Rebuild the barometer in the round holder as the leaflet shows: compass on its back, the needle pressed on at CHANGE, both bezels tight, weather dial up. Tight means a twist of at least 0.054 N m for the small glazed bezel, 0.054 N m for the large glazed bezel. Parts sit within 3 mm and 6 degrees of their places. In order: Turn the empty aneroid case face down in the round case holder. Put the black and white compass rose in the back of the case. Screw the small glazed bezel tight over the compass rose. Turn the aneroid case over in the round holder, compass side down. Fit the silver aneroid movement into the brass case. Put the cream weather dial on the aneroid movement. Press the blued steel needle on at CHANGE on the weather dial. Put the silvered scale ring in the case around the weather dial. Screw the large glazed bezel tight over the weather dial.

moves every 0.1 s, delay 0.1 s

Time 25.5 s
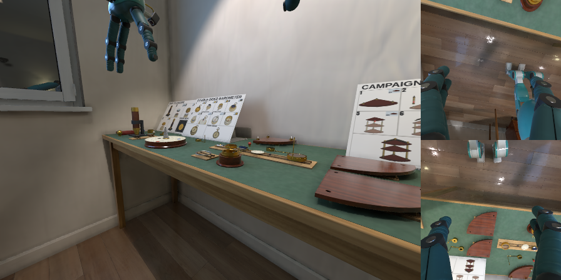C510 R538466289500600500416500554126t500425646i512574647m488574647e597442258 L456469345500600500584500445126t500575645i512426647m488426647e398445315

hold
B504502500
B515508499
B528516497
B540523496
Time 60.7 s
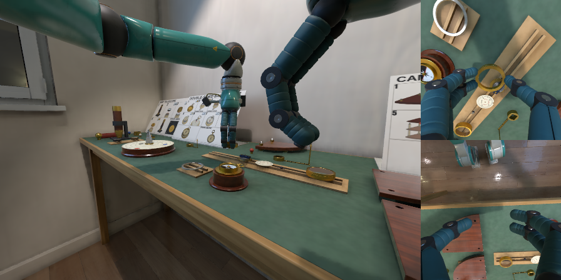C509 R527505277500600500426499568057t500462636i512537637m488537637e599446254 L514520362500600500505500600042t500530645i512471646m488471646e442457340

L495497463500455500500
L495501463499455500500
L495501463499456500500
L495502466499459500500
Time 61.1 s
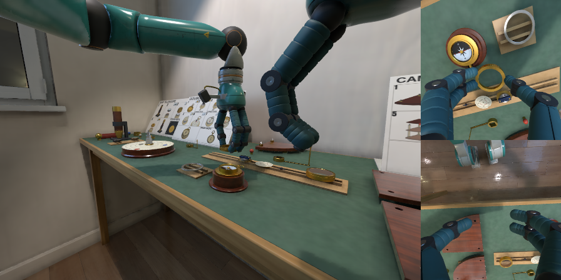C509 R526503281500600500425500567057t500462636i512537637m488537637e598445259 L510517349500600500441500581042t500530645i512472646m488471646e436453341

L496502471499464500500e496495498
L497502479499474500500e498494498
Re499496499 L498501488500484500500e499496499
L499500495500493500500e499500500
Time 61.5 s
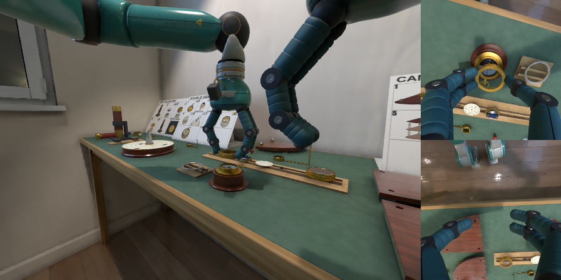C509 R527505277500600500426500568057t500462636i512537637m488537637e599446254 L510520334500600500412500548042t500530645i512472646m488471646e437452338

R500500500 L500500498
hold
hold
L500504500500500499500
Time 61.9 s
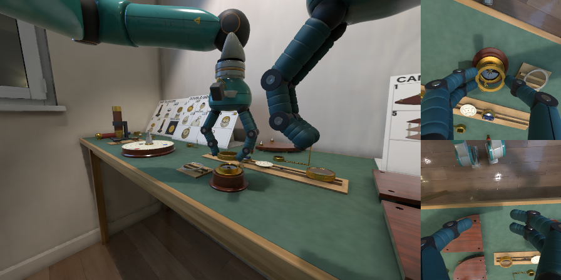C509 R527505277500600500426500568057t500462636i512537637m488537637e599446254 L510520333500600500411500545042t500530645i512472646m488471646e437453338

L500509499501500499500
L500512499502500499500
L500513499502500499500
L500511499
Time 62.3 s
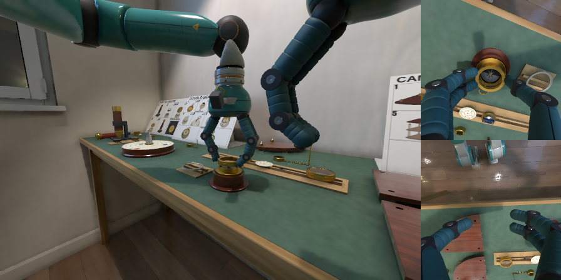C509 R527505277500600500426500568057t500462636i512537637m488537637e599446254 L510525333502600502410501545042t500530645i512472646m488471646e436455338

L500508500500500499500
hold
L500501500500502500500
L500501500499511502500
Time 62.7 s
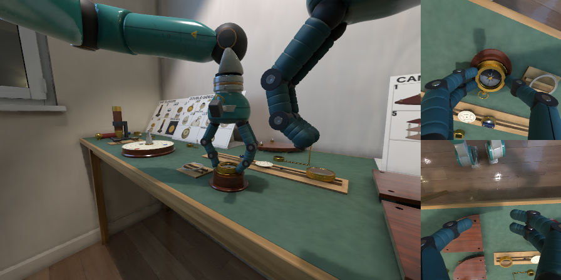C509 R527505277500600501426500568057t500462636i512537637m488537637e599446254 L510526333502600502411501546042t500530645i512472646m488471646e436455338

L500501501498523503500
L500501501498538502500
L500501501499549501500e502499500
L500501501500554500500
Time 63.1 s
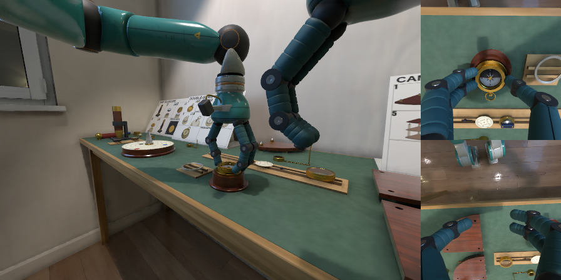C509 R527505277500600500426500568057t500462636i512537637m488537637e599446254 L510526333500600500444500583042t500530645i512472646m488471646e437456339

L500501501500556500500
L500501501500556500500
L500501501500555500500
L500501501500555500500e501500500
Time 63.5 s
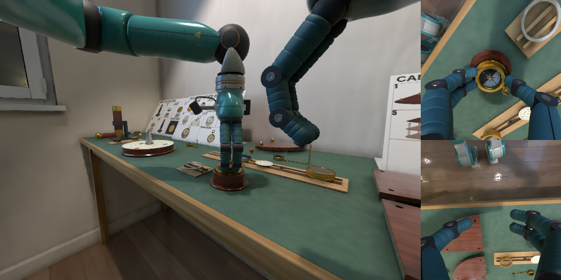C509 R527505277500600501426499568057t500462636i512537637m488537637e599445254 L510526334500600500523500597042t500530645i512472646m488471646e437457339

L500501501500555500500
L500501501500555500500
L500501500500555500500
L500501500500555500500e502500500
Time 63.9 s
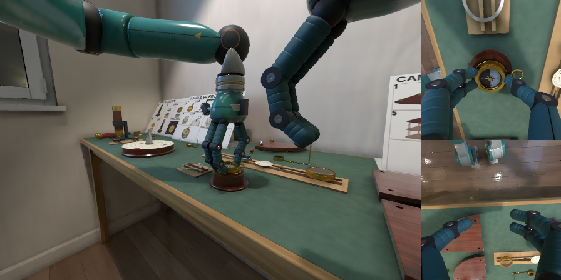C509 R527505277500600501426500568057t500462636i512537637m488537637e599446254 L510526334500600500586500550042t500530645i512472646m488471646e437458339

L500501500500555500500
L500501500500555500500
L500501500500555500500
L500501500500555499500
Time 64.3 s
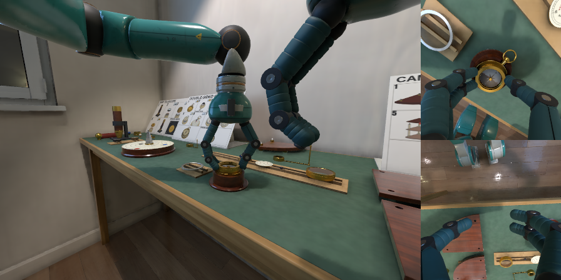C509 R527505277500600500426500568057t500462636i512537637m488537637e599446254 L510526334500600500596500471042t500530645i512472646m488471646e437459339

L500501500500555499500e500501501
R500500500 L500501500500555500500
L500501500500555500500
L500501500500555500500e500500501
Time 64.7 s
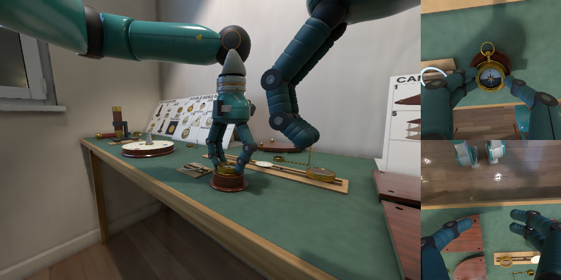C509 R527505277500600500426500568057t500462636i512537637m488537637e599446254 L511527333500600500545500411042t500530645i512472646m488471646e437460339

L500501500500556500500
L500501500499555500500
L500501500499555500500
L500502500499555499500e499501500
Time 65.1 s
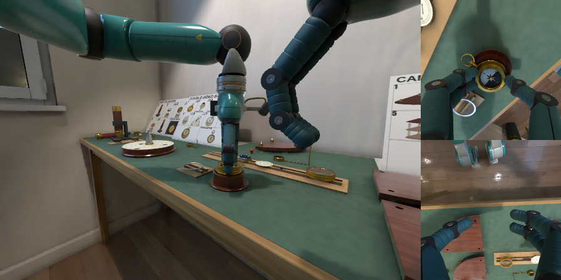C509 R527505277500600501426500568057t500462636i512537637m488537637e599446254 L510526333499600500465500406042t500530645i512472646m488471646e437460339

L500502499500555499500
L500502499500555500500
L500501500499553500500
L500501500499544500500e500500500
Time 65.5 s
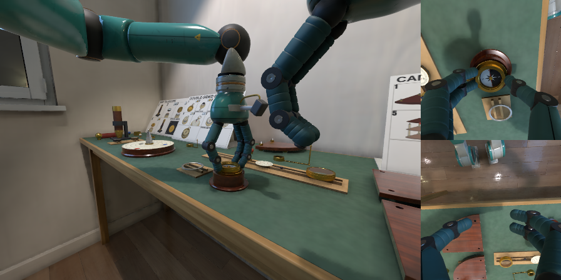C509 R527505277500600501426500568057t500462636i512537637m488537637e599446254 L510526333500600500408500460042t500530645i512472646m488471646e437461339

L500502500500532500500
L500502499500517500500
hold
L500501500499501501500
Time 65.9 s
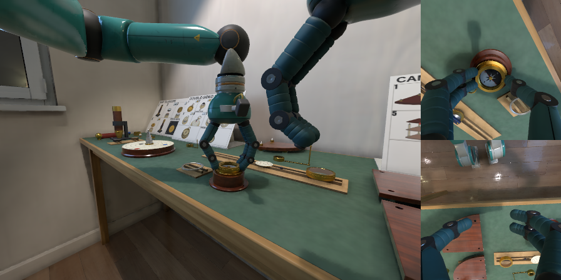C509 R527505277500600501426500568057t500462636i512537637m488537637e599446254 L510526333501600501401501489042t500530645i512472646m488472646e436461339

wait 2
Lt500492498i500505499m500506498
Lt500497500i500502500m500502500
Lt500501500i500499500m500499500
Lt500502500i500498500m500498500
Lt500503500i500497500m500497500
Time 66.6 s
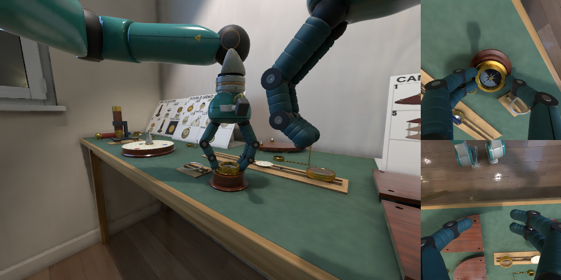C509 R527505277500600501426500568057t500462636i512537637m488537637e599446254 L510526333500600500401500489044t500532645i512471646m488470646e437461339

L500501500t500504500i500496500m500496500
hold
Li500496500m500497500
hold
Lt500501500
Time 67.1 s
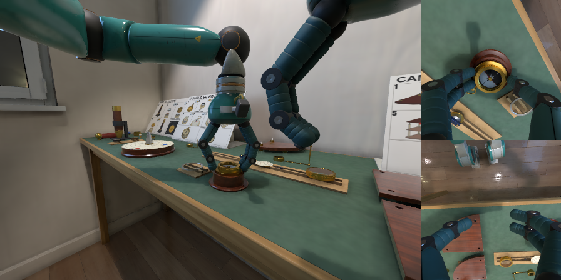C509 R527505277500600500426500568057t500462636i512537637m488537637e599446254 L510527333500600500401500489053t500536645i512466646m488466646e437461339

L500500500500498500500m500499500
L500500500500489500500
L500499500500477500500
L500499500500462500500
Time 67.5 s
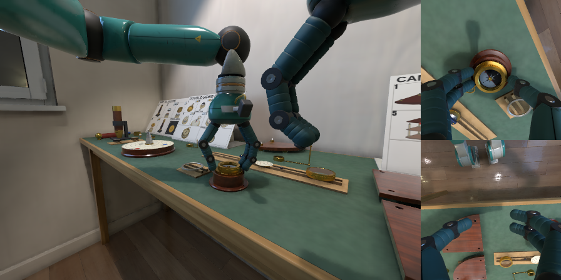C509 R527505277500600500426500568057t500462636i512537637m488537637e599446254 L510527333500600500404500472054t500536645i512465646m488465646e437461339

L501500500501451500500e500496500
L501500500501446500500
L501500500500445500500
L500500500500445500500
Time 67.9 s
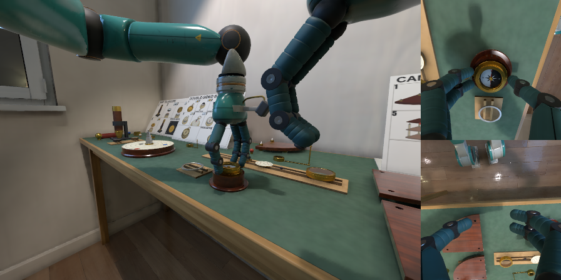C509 R527505277500600501426500568057t500462636i512537637m488537637e599446254 L511527333500600500450500413054t500536645i512465646m488465646e437460339

L500500500500445500500e500497500
L500500501500445500500
L500500501500445500500
L500500500500445500500
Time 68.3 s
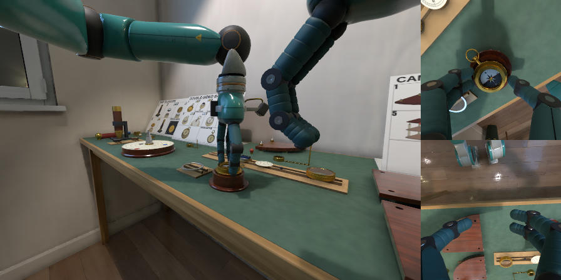C509 R527505277500600501426500568057t500462636i512537637m488537637e599446254 L511527333500600500529500404054t500536645i512465646m488465646e437460339

L500500500500444500500e500497501
L500500501500445500500
L500500501500445500500
L499501500500445501500e500498501
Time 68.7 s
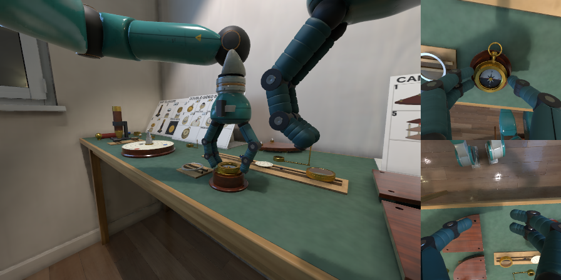C509 R527505277500600500426500568057t500462636i512537637m488537637e599446254 L511527334500600500590500456054t500536645i512465646m488465646e437459339

L499500500500445501500
L500500500500445500500
Re500501500 L500500500500445500500e500496499
L499500500501445500500
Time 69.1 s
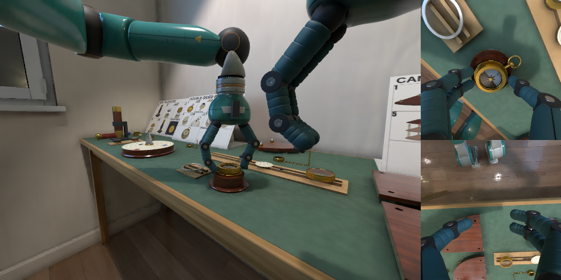C509 R526504280500600500425500567057t500462636i512537637m488537637e598444258 L509525337500600499593500536054t500536645i512465646m488465646e435456342

L499499500501445500500
L500499500500445500500
L499501500500445501500e502498500
L500501500500445501500
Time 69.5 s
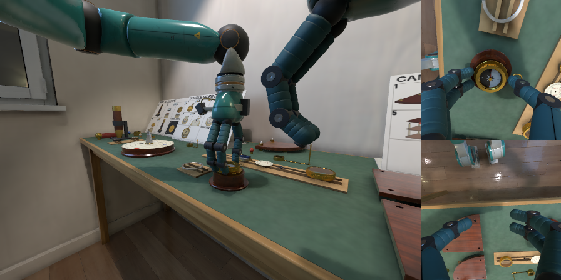C509 R527505277500600501426500568057t500462636i512537637m488537637e599445254 L510526334500600500538500592054t500536645i512465646m488465646e437457339

L500500500500445500500
L500500499500445500500e499498500
Re500503501 L500500499500445500500
L500500500500445500500e501495499
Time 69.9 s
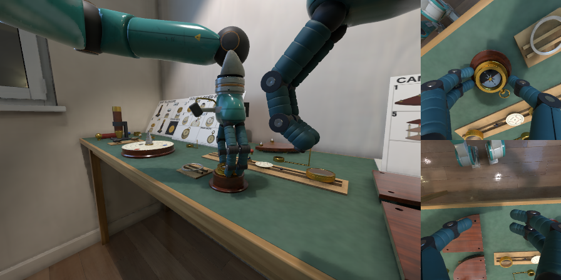C509 R526503281500600501425499567057t500462636i512537637m488537637e598444258 L509525337500600500458500591054t500536645i512465646m488465646e436455341

L499501500500446500500
L501498500501456500500
L500501499500468500500
L500500500500483500500
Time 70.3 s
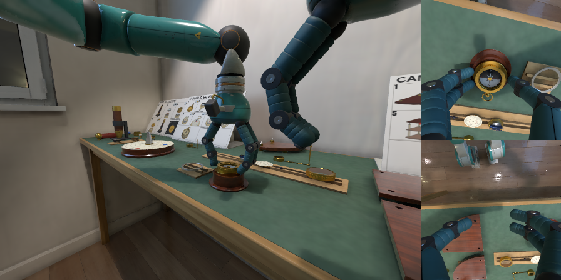C509 R527505277500600501426499568057t500462636i512537637m488537637e599446254 L510527333500600500412500548054t500536645i512465646m488465646e437456339

hold
hold
hold
Lt500495500i500504500m500504500
hold
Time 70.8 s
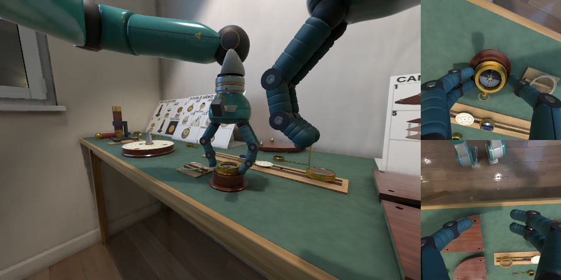C509 R527505277500600500426500568057t500462636i512537637m488537637e599446254 L510527333500600500410500543053t500536645i512465646m488466646e437456339

Lt500495500i500504500m500504500
Lt500495500i500504500m500504500
Lt500495500i500504500m500504500
Lt500501500i500504500m500504500
L500500500500506500500t500499500i500499500m500500501
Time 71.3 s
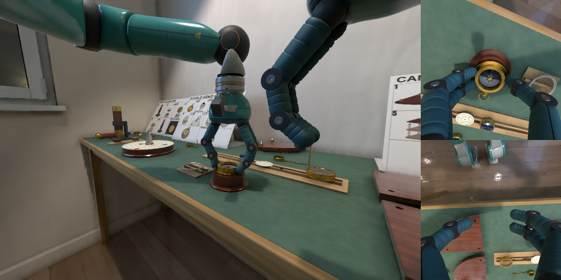C509 R527505277500600500426500568057t500462636i512537637m488537637e599446254 L510527333500600500410500544044t500531646i512470646m488470646e437456339

L500500500500517500500t500495499i500503500m500502500
L500501500500530500500t500490498i500505499m500505499
L500501500500544500500t500488497i500508498m500508498e499500500
L500501500499552500500i500509498m500509498
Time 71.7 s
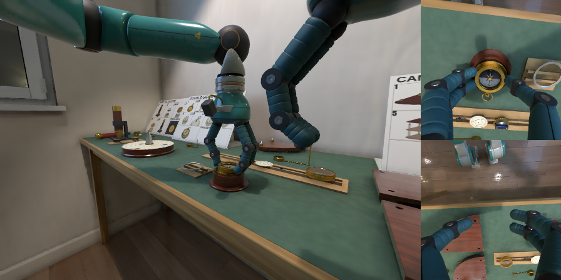C509 R527505277500600500426500568057t500462636i512537637m488537637e599446254 L510527333500600500436500577042t500530645i512470646m488470647e437456339

L500501500499555500500t500489497
L500501500500555500500
L500501500500555500500e500500500
L500501500500556500500
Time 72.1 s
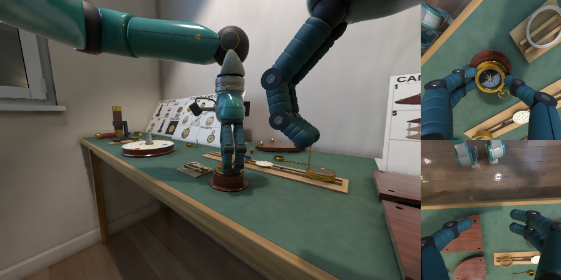C509 R527505277500600500426500568057t500462636i512537637m488537637e599446254 L510527334500600500512500599042t500530645i512471646m488470647e437457339

L500500500500555500500
L500501500500555500500
L500501500500555500500e501500500
L501501500500556500500
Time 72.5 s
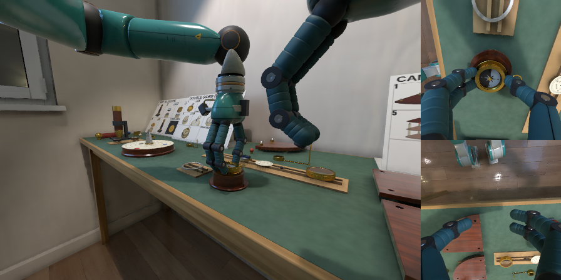C509 R527505277500600501426499568057t500462636i512537637m488537637e599446254 L510526334500600500580500560042t500529645i512470646m488470647e437457339

L501501500500556500500
L500501500500555499500
L500501501500555499500e499501500
L500501501500555500500
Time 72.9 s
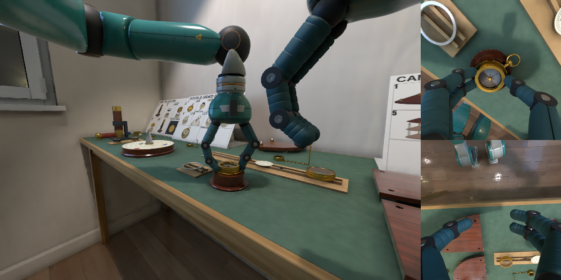C509 R527505277500600500426500568057t500462636i512537637m488537637e599446254 L510527334500600500598500482042t500529645i512470646m488470647e437458339

L501501500500555500500
L501501500500555499500
L501501500500555499500e499500501
L501501500500555499500
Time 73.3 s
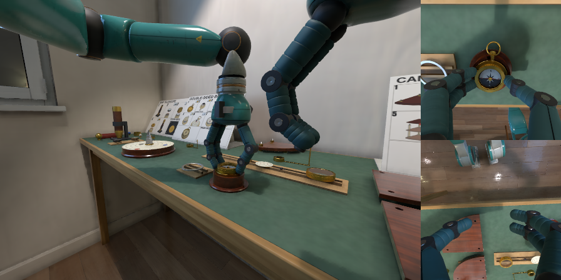C509 R526503280500600500425500567057t500462636i512537637m488537637e598444259 L509525337500600500555500417042t500529645i512470646m488470647e436458342

L501501500499556500500
L500501500499556500500
L501501500499555499500e499500500
L501501500499555499500
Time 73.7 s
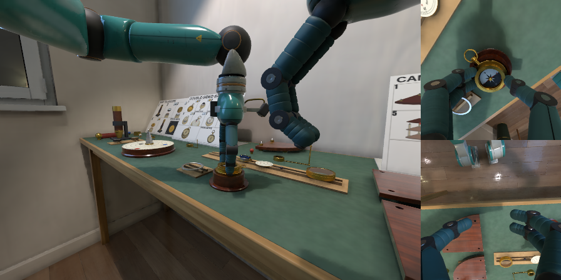C509 R527505277500600501426500568057t500462636i512537637m488537637e599446254 L510527333500600500476500403042t500529645i512470646m488470646e437460339

L501501499500555500500
L501502499500556500500
L500502499499556500500e500500500
L500501499499550500500
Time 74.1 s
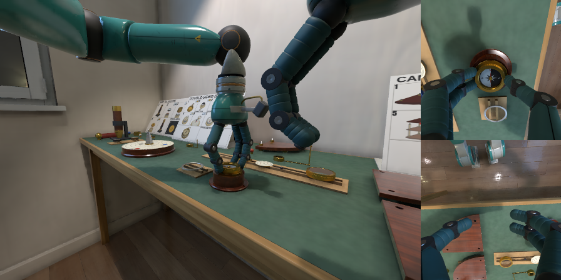C509 R527505277500600500426500568057t500462636i512537637m488537637e599446254 L510527334500600501413500451042t500529645i512470646m488470646e437461339

L501501498499539500500
L501502498499525500500
L501502498499512500500
hold
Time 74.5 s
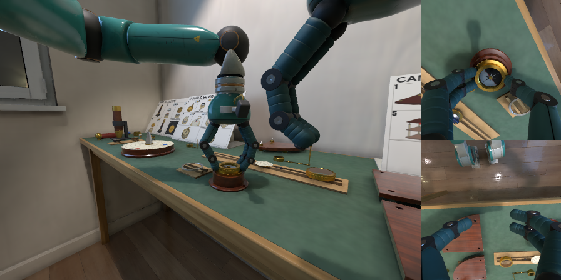C509 R527505277500600500426500568057t500462636i512537637m488537637e599446254 L510527334501600501401501489042t500529645i512470646m488471646e436461339

hold
Lt500491498i500507499m500506499
Lt500497500i500502500m500502500
Lt500501500i500499500m500499500
Lt500502500i500498500m500498500
Lt500503500i500496500m500496500
L500501499t500504500i500495500m500495500
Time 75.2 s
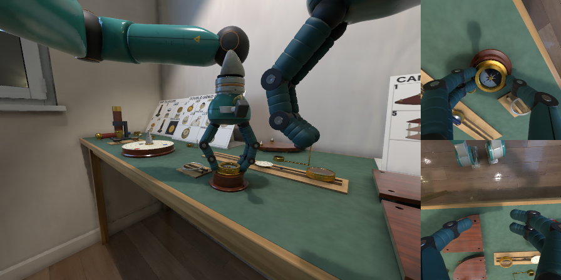C509 R527505277500600500426500568057t500462636i512537637m488537637e599446254 L510527333500600500401500489046t500532645i512468646m488469646e437461339

Lm500495500
Lt500503500i500498500m500497500
L500499500500498500500
L500499500500489500500
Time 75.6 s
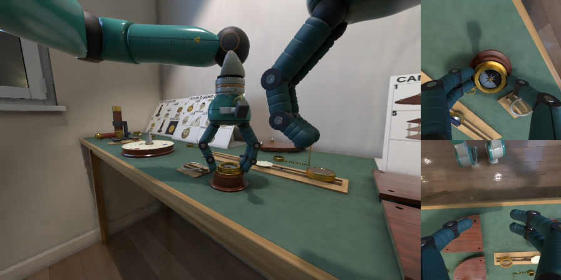C509 R527505277500600500426500568057t500462636i512537637m488537637e599446254 L510527333500600500401500488053t500535645i512465646m488465646e437461339

L501499500500477500500t500501500
L501500500500463500500
L500500500500452500500e501495500
L500500501500448500500
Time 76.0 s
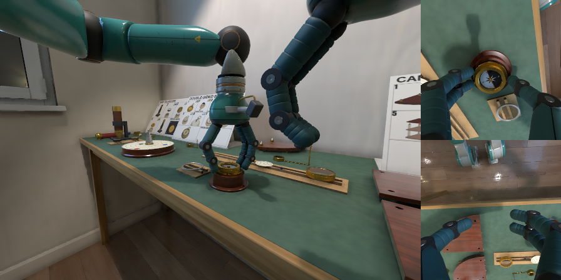C509 R527505277500600501426500568057t500462636i512537637m488537637e599446254 L511527333500600500419501442054t500536645i512465646m488464646e437460339

L499500501500446501500
L500500500500446501500
L501500500500446500500
L500501501500447500500e500497500
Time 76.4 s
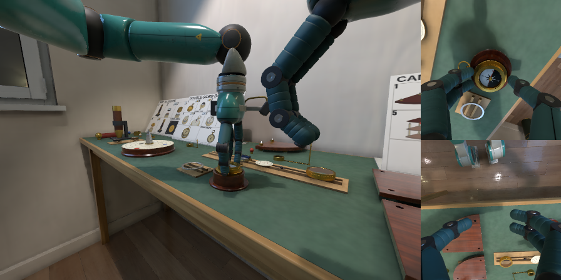C509 R527505277500600501426499568057t500462636i512537637m488537637e599446254 L511526333500600500485500401054t500536645i512465646m488464646e437460339

L500501501500449500500
L500499500500457500500
L500500500500469500500
L500500500500484500500
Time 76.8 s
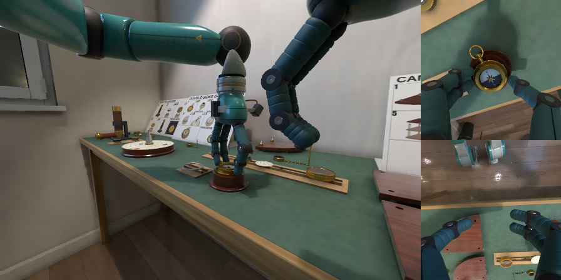C509 R527505277500600500426500568057t500462636i512537637m488537637e599446254 L511527333500600500546500411054t500536645i512465646m488464646e437460339

L500500500500494500500
L500500500
hold
Lt500496500i500504500m500504500
Lt500495500i500505500m500505500
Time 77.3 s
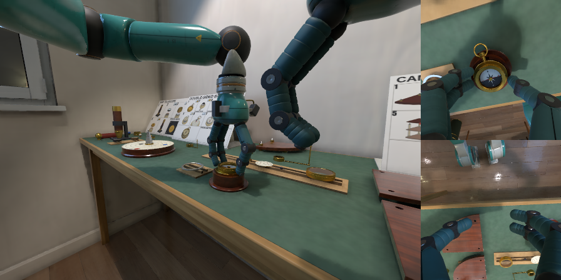C509 R527505277500600500426500568057t500462636i512537637m488537637e599446254 L511527333500600500551500414053t500536645i512466646m488465646e437460339

hold
Lt500495500i500505500m500504500
Lt500495500i500505500m500505500
Lt500501500i500505500
